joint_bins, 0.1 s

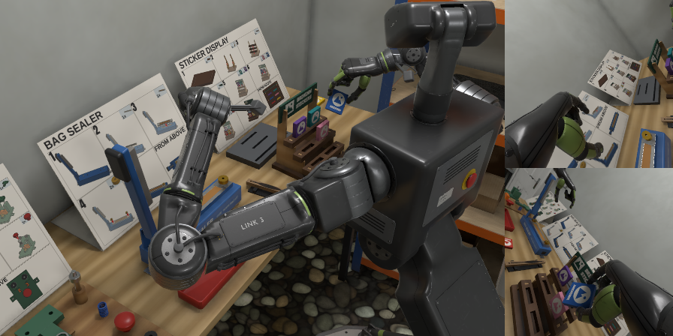R joints 12 52 12 130 85 -69 -17, 410 -223 214, 35 29 -89, 55 71 45, 30, tips 16 15 124, 15 74 125, 6 45 62, -10 43 56, -22 42 51. L joints 64 78 -37 132 76 -60 24, 439 235 300, 39 -11 -91, -78 48 -39, 41, tips 15 -8 124, 14 -85 125, 6 -43 74, -10 -41 66, -21 -39 60. Torso joints 380. Base. Camera -406 836 946, 60 -53 -60, -67 -75 0

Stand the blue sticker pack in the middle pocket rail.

136 129 118 131 126 127 121 40 128 128 128 128 128 128 128 128 128 128 128 128 128 128 128 128 128 128 128 128 128 128 109 128 128 128 128 128 128 128 128 128 128 128 128 128 128 128 128 128 128 128
